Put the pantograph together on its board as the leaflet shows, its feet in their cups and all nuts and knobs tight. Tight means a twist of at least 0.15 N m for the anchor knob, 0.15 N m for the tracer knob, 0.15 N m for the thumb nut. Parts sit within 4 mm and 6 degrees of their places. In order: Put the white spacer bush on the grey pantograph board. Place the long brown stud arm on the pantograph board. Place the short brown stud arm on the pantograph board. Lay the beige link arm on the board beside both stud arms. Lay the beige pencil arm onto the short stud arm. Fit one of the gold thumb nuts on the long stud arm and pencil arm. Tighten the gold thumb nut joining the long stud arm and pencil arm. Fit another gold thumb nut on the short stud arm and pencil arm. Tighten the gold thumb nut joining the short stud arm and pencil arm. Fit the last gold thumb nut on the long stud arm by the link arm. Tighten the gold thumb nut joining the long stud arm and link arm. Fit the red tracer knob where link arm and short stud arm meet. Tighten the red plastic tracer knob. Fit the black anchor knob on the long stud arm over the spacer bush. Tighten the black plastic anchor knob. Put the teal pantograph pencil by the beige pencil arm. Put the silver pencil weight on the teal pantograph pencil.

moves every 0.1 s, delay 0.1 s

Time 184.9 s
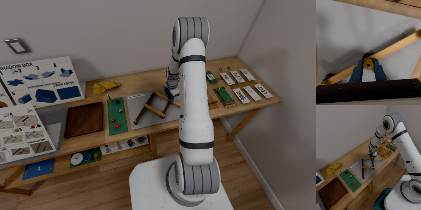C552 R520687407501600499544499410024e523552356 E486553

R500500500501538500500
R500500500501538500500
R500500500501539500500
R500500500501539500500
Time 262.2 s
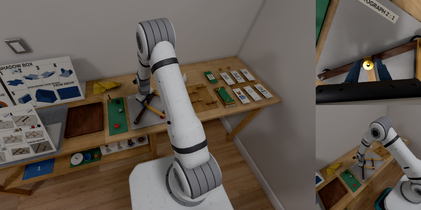C552 R479687394501600501566499575038e498551349 E486553

R500500499500500500494
hold
R500500500500500500494
hold
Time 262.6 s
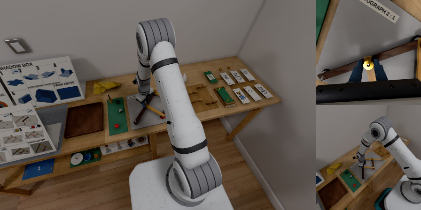C552 R479687394501600501566499575026e498551349 E486553

hold
hold
R500499500500500500494
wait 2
R500500500500505500500
R500500500500520500500
R500500500500534500500
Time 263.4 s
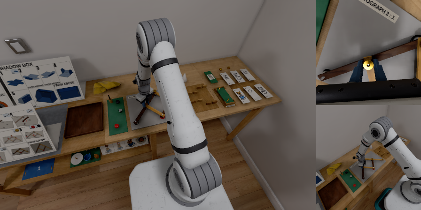C552 R479687394501600501568499573024e498551349 E486553

R500499500500540500500
R500499500500540500500
R500500500500540500500
R500500500500540500500
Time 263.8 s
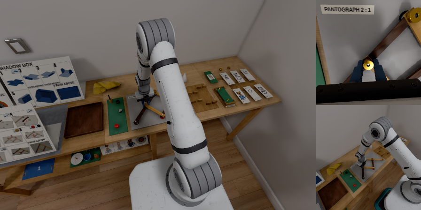C552 R478687394501600500596499528024e498551349 E486553

R500499500500540500500
R500499500500540500500
R500500500500541500500
R500500500500541500500
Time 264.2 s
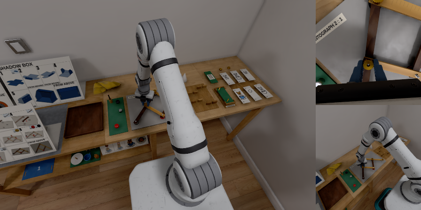C552 R478687395501600499595499469024e498551349 E486553

R500500500500540500500
R500499500500540500500
R500499500500540500500
R500500500500541500500
